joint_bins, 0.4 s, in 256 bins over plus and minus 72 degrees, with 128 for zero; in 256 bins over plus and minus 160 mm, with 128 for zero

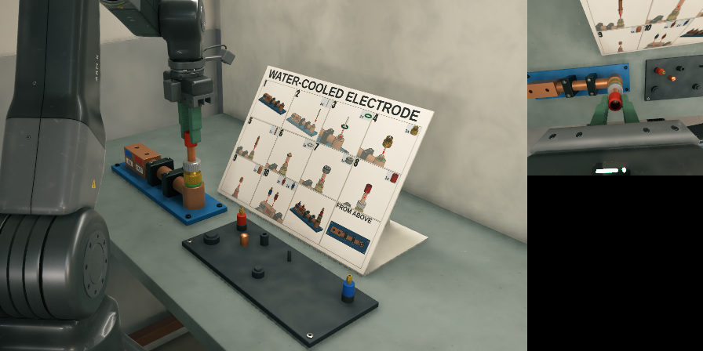R joints -38 37 78 0 65 48, 514 275 169, 0 0 -100, -17 -99 0, 23. Torso joints 489. Base. Camera -155 -508 555, 68 60 -42, 66 -75 0

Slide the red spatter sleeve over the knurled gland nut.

128 132 132 128 120 128 2 128 128 128 128
